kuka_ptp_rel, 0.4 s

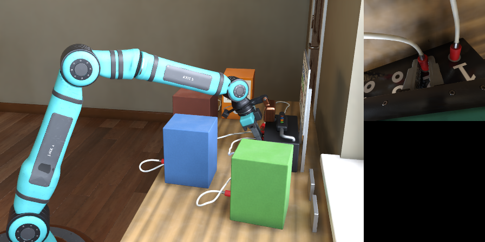R joints -14 19 90 -6 44 34, 908 197 53, 46 4 -89, 24 96 17, 16. Base. Camera 582 -1279 717, 2 93 -37, 100 -3 -2

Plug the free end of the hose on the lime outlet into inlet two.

PTP_REL {A1 0.19, A2 0.23, A3 -0.37, A4 0.42, A5 0.11, A6 -0.60}
GRIP(33.1)
